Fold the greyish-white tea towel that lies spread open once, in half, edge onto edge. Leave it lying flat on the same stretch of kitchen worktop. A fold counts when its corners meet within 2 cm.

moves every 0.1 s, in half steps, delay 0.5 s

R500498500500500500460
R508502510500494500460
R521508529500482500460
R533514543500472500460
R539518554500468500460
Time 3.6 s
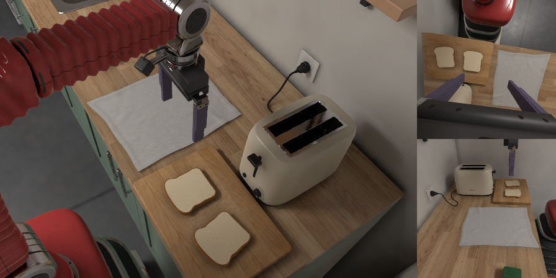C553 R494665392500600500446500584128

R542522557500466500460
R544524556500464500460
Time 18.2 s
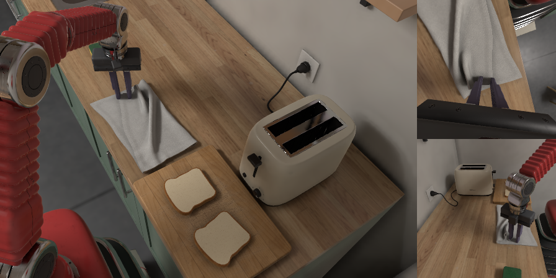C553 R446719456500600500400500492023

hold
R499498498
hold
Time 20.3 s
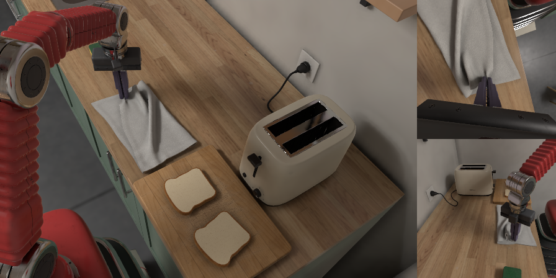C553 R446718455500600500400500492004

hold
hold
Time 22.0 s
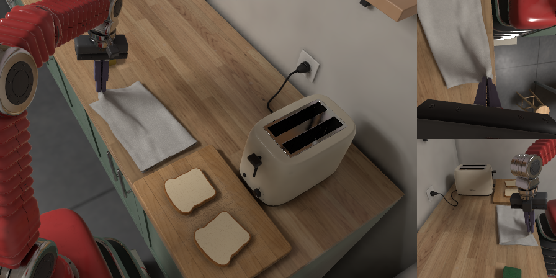C553 R431703446480598492409478466004

hold
hold
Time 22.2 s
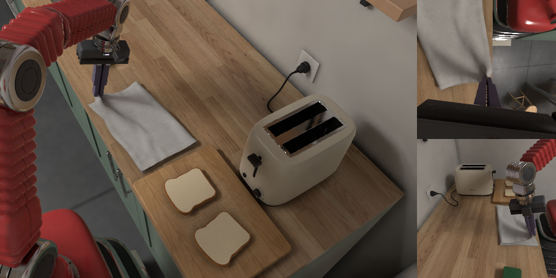C553 R429707446472595488413470461004

R500496500500500500540
R500496500500500500540
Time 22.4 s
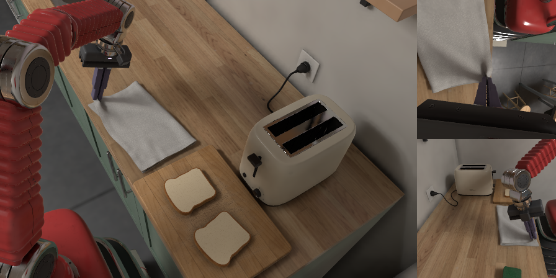C553 R427711446468593484416464460004

R500496500500500500540
R499498498500500500540
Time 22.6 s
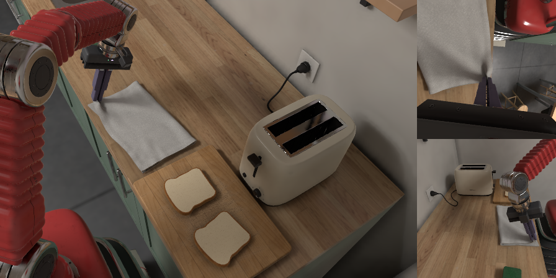C553 R427711446466593484417462459004

R499498498500500500540
R500498500500500500540
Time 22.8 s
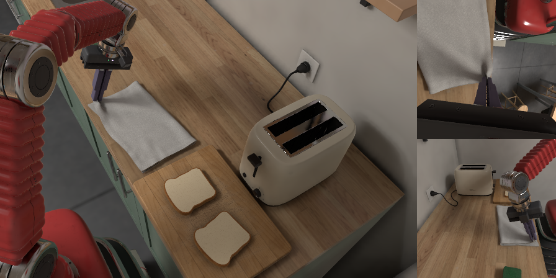C553 R427711446466593484417463459004

hold
R500494500
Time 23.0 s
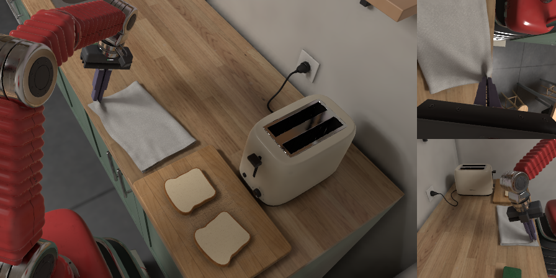C553 R427711446467593484416463460007

R507478502
R515458507500502500500
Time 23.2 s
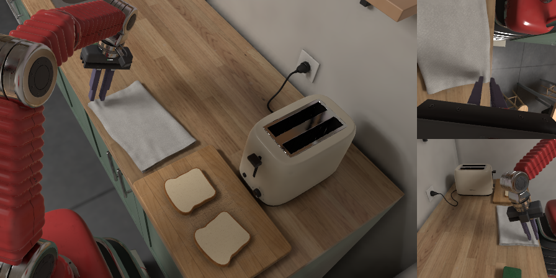C553 R427711446467593484416463460025

R520450508501512496500
R522450507500522489500
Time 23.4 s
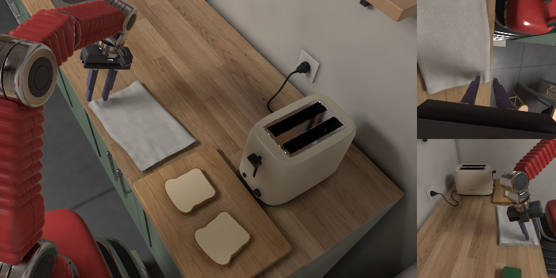C553 R427711446467593484416463460043

R522450507501528485500
R524448508500530483500
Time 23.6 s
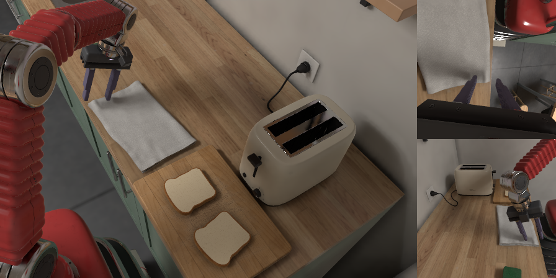C553 R427711446466593484416463460060

R524446506502532482500
R525446506502532482500
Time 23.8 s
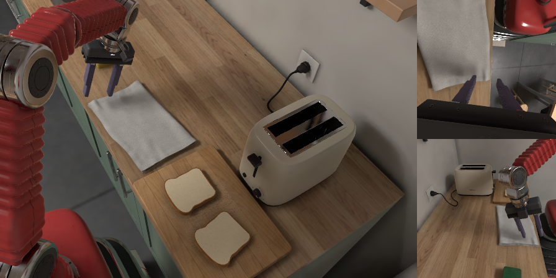C553 R429706447467593484416463461060

R527446503500532483500
R529448502500532483500
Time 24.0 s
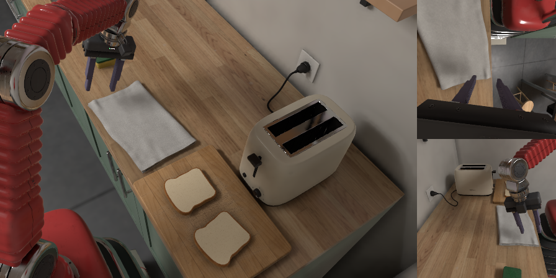C553 R432701448470594488411467469060

R530446500502532482500
R529448498502532482500
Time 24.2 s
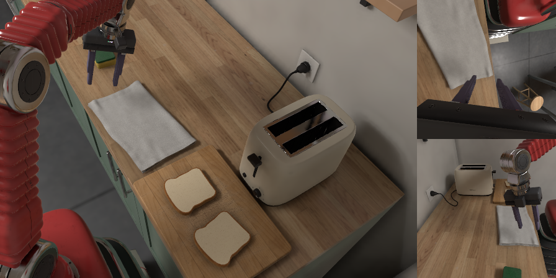C553 R434695449474596491406473479060

R528448496500532483500
R526452497501530485500
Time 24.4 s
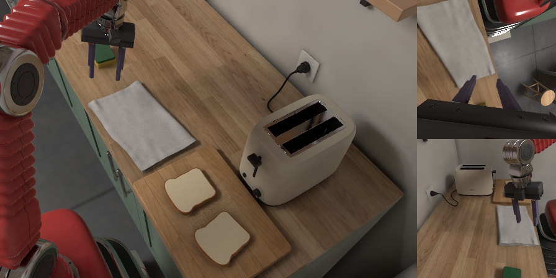C553 R437690449480598495403479490060

R524458496500524487500
R519464495500516489500
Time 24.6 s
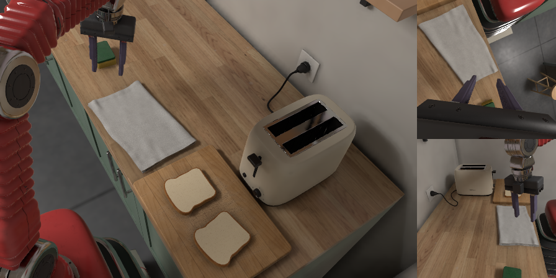C553 R440685449485599497401485502060

R511478496500508494500
hold
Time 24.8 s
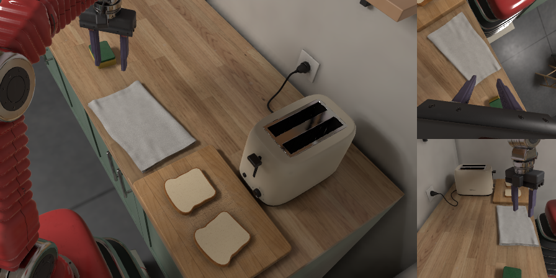C553 R443679449491600499401491514060

hold
R500498500
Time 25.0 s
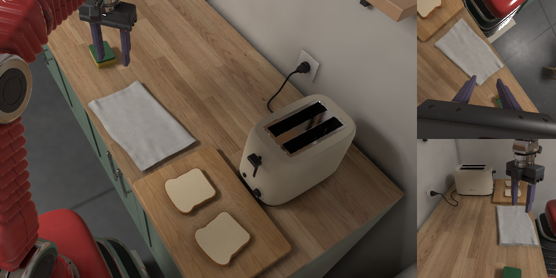C553 R446675449496600500403497524060

hold
hold
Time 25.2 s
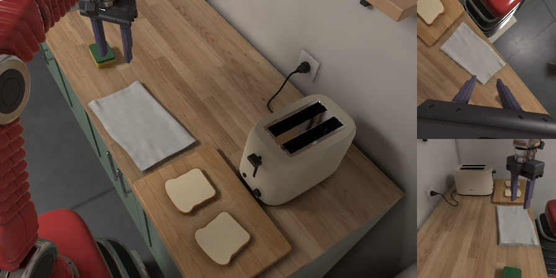C553 R448671448500600500404500529060

hold
hold
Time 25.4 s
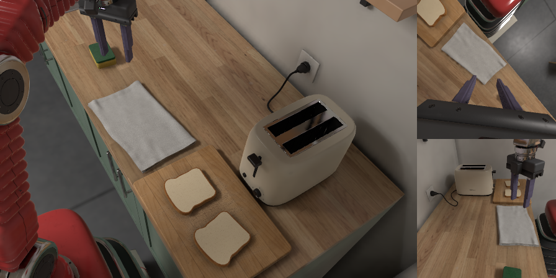C553 R448671448500600500404500530060

hold
hold
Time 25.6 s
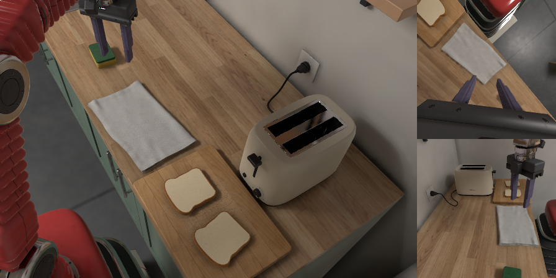C553 R448671448500600500404500529060

hold
hold
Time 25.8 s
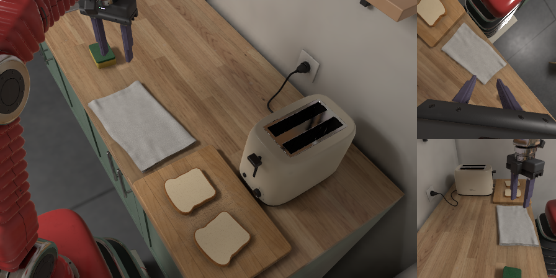C553 R448671448500600500404500529060

hold
hold
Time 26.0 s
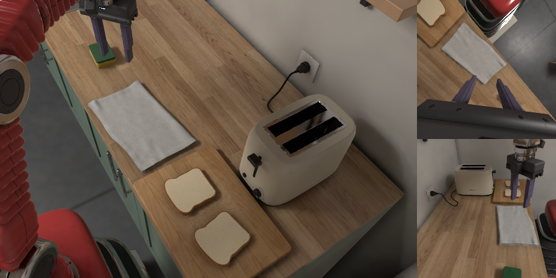C553 R448671448500600500404500529060

done
